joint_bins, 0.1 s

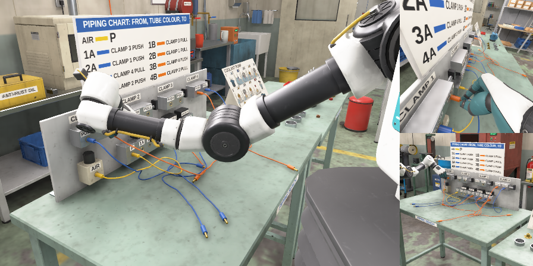R joints 48 14 52 -36 -94 122, 579 -501 180, 38 -28 -88, -59 -81 0, 0, tips 15 39 125, 17 52 126, 7 45 63, -11 43 56, -22 42 51. Torso joints 389. Base. Camera 329 335 528, 0 -92 -38, -100 0 1

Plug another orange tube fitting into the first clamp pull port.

128 128 128 128 128 128 2 127 117 132 126 140 134 128 128 131 128 127 129 128 127 130 128 128 128 128
